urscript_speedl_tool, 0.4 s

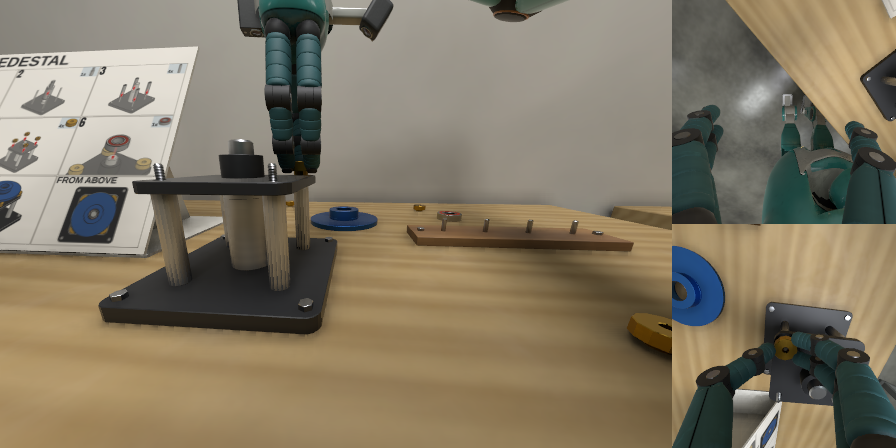R -35 -9 233, 0 100 0, 9 0 -100, 16, tips 0 -18 145, 12 16 146, -12 16 146. L -264 -78 -13, 0 100 0, 76 0 65, 126, tips 0 75 145, 12 -74 147, -12 -74 147. Base. Camera 101, 0 26 97, 100 0 0

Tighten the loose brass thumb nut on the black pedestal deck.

speedl(in_tool([0.002, 0.001, 0.002, 0.00, 0.00, 1.91]), a=5) # right
rq_move(252) # right
set_thumb([0.000, 0.000, 0.000]) # right
set_index([0.000, 0.000, 0.000]) # right
set_middle([0.000, 0.000, 0.000]) # right
speedl(in_tool([0.000, 0.000, 0.000, 0.00, 0.00, 0.00]), a=5) # left
rq_move(0) # left
set_thumb([0.000, 0.000, 0.000]) # left
set_index([0.000, 0.000, 0.000]) # left
set_middle([0.000, 0.000, 0.000]) # left
set_base([0.000, 0.000, 0.000])
